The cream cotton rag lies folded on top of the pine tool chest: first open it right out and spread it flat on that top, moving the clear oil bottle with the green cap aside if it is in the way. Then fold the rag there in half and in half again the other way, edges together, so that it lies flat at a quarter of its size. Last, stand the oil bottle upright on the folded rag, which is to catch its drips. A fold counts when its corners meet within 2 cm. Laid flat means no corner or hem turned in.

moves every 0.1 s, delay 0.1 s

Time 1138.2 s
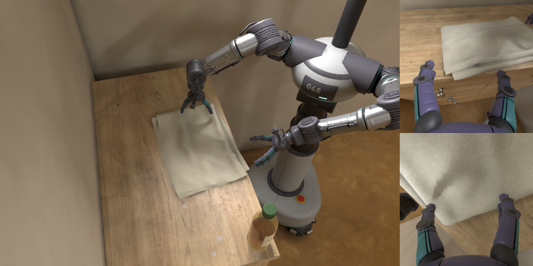C552 R496715444500600500401500511083t500450596i508549597m492550597e544646451 L541709397412547491494507600083t500549596i508452597m492451597e625659394

hold
R501501501t500504500i500496500m500496500 L494500513507497500500
R502502501500501500500t500508500i500493500m500493500 L487501525513494501500
R503502501500503500500t500510500i500490500m500490499 L484502529515493501500
R504503501500503500500t500511500i500490500m500490499 L484502529516493501500
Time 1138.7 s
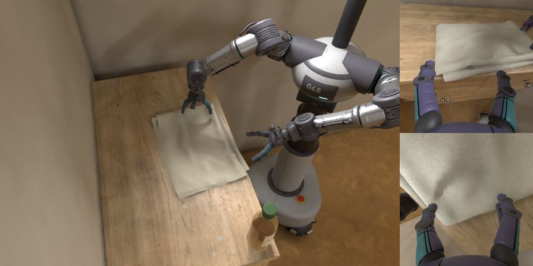C552 R496716444500600500401500512080t500454596i508545597m492545597e545646451 L538709403412547492489497599083t500549596i508452597m492451597e621659396

R504503501500503500500t500509500i500489500m500490500 L485501529516493502500
R504503502500504500500t500507500i500495500m500495500 L485501528515493502500
R505504502500504500500t500505500i500495500m500495500 L486503525514493501500
R505503502500503500500t500499501 L487506521512494501500
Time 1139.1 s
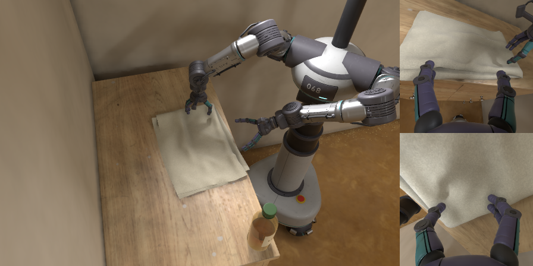C552 R498717444500600500402500517057t500466596i508534597m492534597e546646450 L531710415412547494479473594083t500549596i508452597m492451597e613662400

R504503502500503500500t500508500i500488499m500488499 L488510512
R504503501500503500500t500497500i500498500m500498500 L490514503502499500500
R504503501500503500500t500500499i500501500 L494514500
R503503501500503500500t500499499 L498512499
